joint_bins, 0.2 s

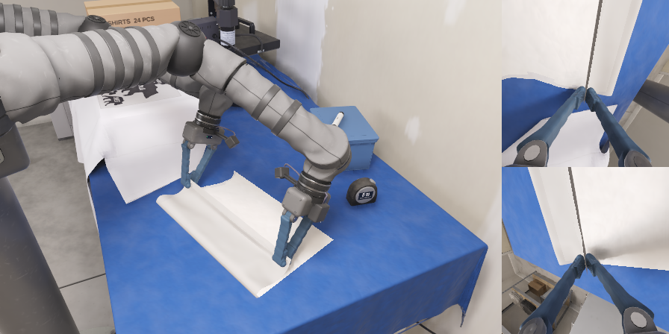R joints 86 -13 118 81 40 87 7, 430 -440 35, -43 1 -90, 90 -2 -43, 1. L joints 75 -5 -103 58 -106 102 -62, 439 -96 36, -42 1 -91, -91 3 42, 1. Camera 7 -785 664, 56 59 -59, 73 -69 1

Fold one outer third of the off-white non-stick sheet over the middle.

127 129 128 126 129 128 129 1 127 126 127 124 128 128 126 0
